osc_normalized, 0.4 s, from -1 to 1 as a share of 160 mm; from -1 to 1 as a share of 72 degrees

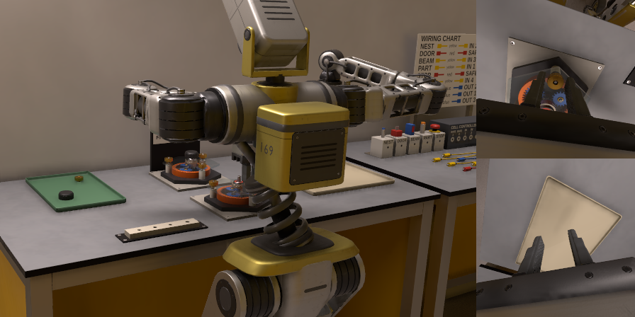R 319 -394 1022, 0 0 -100, 79 61 0, 40. L 224 -80 921, 0 0 -100, -5 100 0, 32. Base. Camera -1112 825 1409, 82 -52 -25, -53 -85 4

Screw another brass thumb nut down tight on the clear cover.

[0.000, 0.000, 0.000, 0.000, 0.000, 0.000, 0.28, 0.000, 0.000, 0.000, -0.002, -0.004, 0.407, 0.42, 0.000, 0.000, 0.000]
